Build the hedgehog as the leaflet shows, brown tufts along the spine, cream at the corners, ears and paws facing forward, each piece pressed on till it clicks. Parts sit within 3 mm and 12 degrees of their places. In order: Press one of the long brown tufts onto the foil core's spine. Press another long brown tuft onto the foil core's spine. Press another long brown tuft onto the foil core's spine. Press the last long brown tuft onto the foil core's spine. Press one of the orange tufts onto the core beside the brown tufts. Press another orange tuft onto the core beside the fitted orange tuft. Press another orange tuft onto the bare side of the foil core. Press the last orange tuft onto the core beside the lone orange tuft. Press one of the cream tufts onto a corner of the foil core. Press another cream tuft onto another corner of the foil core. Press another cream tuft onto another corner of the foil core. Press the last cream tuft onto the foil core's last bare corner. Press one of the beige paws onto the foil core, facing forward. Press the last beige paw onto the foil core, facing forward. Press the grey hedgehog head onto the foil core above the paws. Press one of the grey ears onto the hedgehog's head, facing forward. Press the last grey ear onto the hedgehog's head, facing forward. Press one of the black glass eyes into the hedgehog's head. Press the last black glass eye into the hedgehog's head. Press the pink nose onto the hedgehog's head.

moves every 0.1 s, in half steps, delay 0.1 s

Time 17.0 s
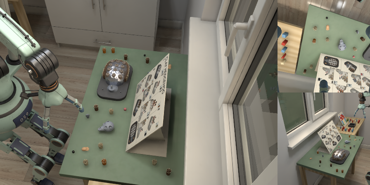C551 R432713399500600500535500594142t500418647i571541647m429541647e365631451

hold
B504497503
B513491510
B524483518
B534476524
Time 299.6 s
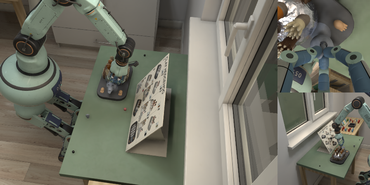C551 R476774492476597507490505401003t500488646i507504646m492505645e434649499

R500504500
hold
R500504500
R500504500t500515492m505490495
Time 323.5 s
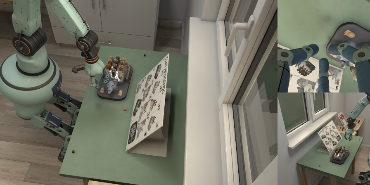C551 R456760470512599491529505596021t500481647i516509646m484509646e399631503

R468494419501522492500
R468494421501524492500t500499500m499501500
R470496420501524494500
R470498416501524494500
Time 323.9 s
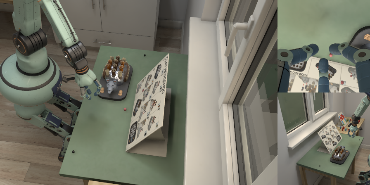C551 R449759452517598491545501589022t500481647i517509646m483510646e400632500

R468500419501522492500
R468498421501524492500
R468498421501524492500
R468502419501524492500
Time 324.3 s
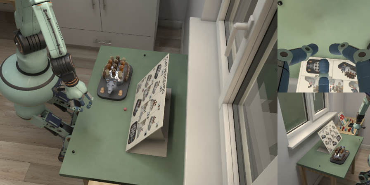C551 R442758434521597490560495580023t500480647i517509646m483510646e402633493

R468502419501522494500
R468500417501522494500
R468500419501522494500
R471502424501522492500
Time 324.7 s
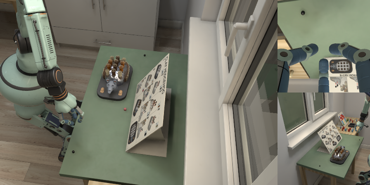C551 R435758416525596488572490569023t500480647i517509646m483510646e403636483

R476502436501520492500
R479500452501520494500
R487500469502518496500
R492500483500514496500
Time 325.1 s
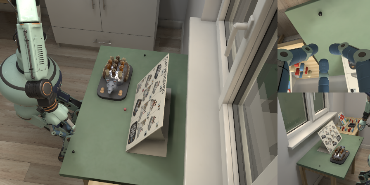C551 R431759405528595486581485557023t500480647i517509646m483510646e402638475

R497498490500510496500
hold
hold
hold
R498504500
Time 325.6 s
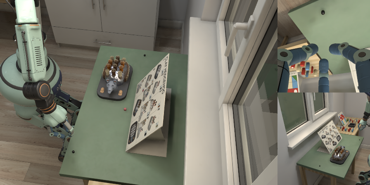C551 R430758404529595485583483553023t500480647i517509646m483510646e402639475

R496516498e502514498
R498530498e502530500
R498542500e504540500
R500550500e506544495
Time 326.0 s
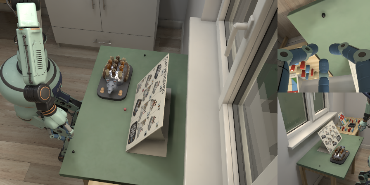C551 R430765404529595485583484553023t500480647i517509646m483510646e402644474

R502552500e507546493
R502546500500500502500e506542499
R500538500e506540501
R500536500e504540504
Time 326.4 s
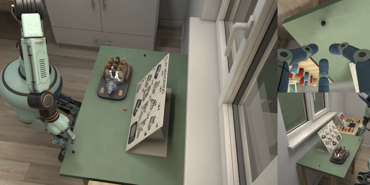C551 R430775404528595485583484554023t500480647i517509646m483510646e404654474

R500540500e506542503
R500544500e508544501
R500540500e508542501
R500538500e508542503
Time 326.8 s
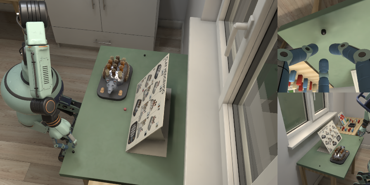C551 R430784404528595485583484554023t500480647i517509646m483510646e406663474

R500532500e507540509
R500518500500500498500e503530512
hold
R500500500
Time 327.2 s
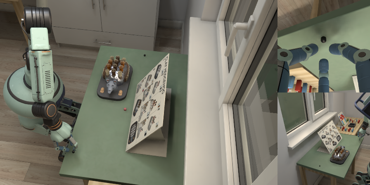C551 R430789404529595485583484554023t500480647i517509646m483510646e407669476

hold
R500502500
hold
R500502500t500502499i498499499m502499499
R500506500t500505498i494497498m506497498
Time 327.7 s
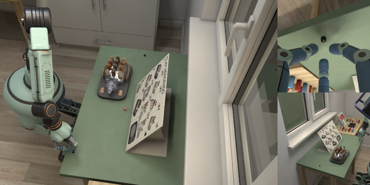C551 R430789403529595485583484554022t500481646i516509646m483510646e406669476

R500512500t500501500i499500500m501499500
R500520500t500504499i495497498m505497498
R500524502t500499501i501500501m499500501
R498526500t500504499i495497498m505497498
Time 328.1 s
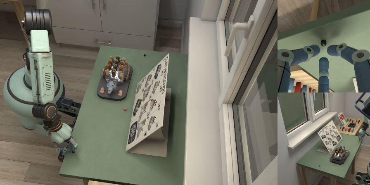C551 R430792404529595485583484554013t500484645i512507645m487507645e407670473

R498522500t500500501i501500501m499500501
R500514500t500498501i502502502m498501502
R500506500t500497501
R500504500
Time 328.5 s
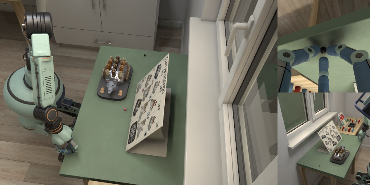C551 R430796404529595485583484554016t500483646i514508646m486508646e408672471

R500502500m499501500
Ri501500500
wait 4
R500502498
hold
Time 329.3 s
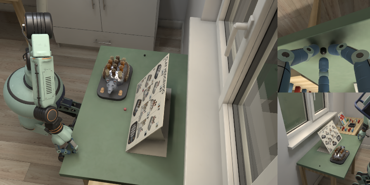C551 R430796404529595485583484554018t500483646i515509647m485509647e408672471

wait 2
R500502500
hold
R500502500
R500502500
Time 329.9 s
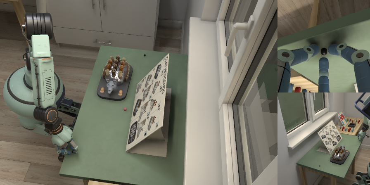C551 R430796403529595485583484554018t500483646i515508647m485508647e408672471

R500500500
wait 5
Rt500501500i499499500m501499500
Rt500504500i496497500m504498500
hold
Rt500505500i495497500m504498500
Rt500504500i495498500m504497500
Rt500504500i495498500m504497500
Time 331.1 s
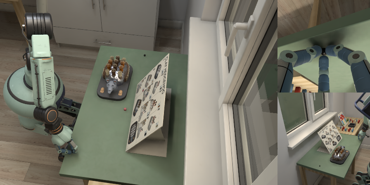C551 R430796403529595485583484554007t500489646i510505647m490506647e408672471

Rt500505500m501500500
Rt500503500i499500499
Rt500502498i494497496m506497496
Rm507495496
Rt500502498i494496497m507495497
Rt500503499i495497498m505497498
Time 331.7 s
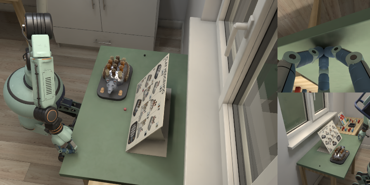C551 R430796403529595485583484554001t500491646i507503646m492504646e408672471

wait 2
Ri496498498
R500500500
R500498500
R500496502
R500494500
R500494500i496498498
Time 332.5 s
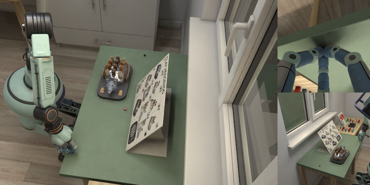C551 R430796404529595485583484554000t500492646i506503646m493503646e408672471

R502494500
hold
R500502500
R498502500
